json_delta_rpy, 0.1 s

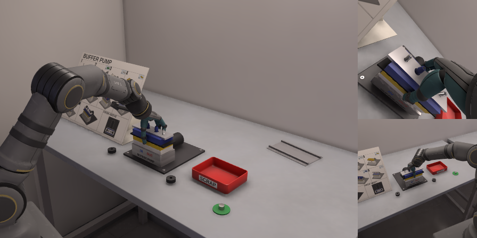R 577 149 932, 0 0 -100, 99 12 0, 56, tips 13 5 105, 18 73 105, 3 74 105. Base. Camera -79 -747 1459, 60 70 -38, 76 -65 0

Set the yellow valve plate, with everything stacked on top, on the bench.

{"arm": {"grip": 0.46, "thumb": {"thumb_x": 1.0, "thumb_y": 16.3, "thumb_z": -5.9}, "index": {"index_x": -0.7, "index_y": -11.4, "index_z": -2.9}, "middle": {"middle_x": -0.1, "middle_y": -7.1, "middle_z": -2.0}}}
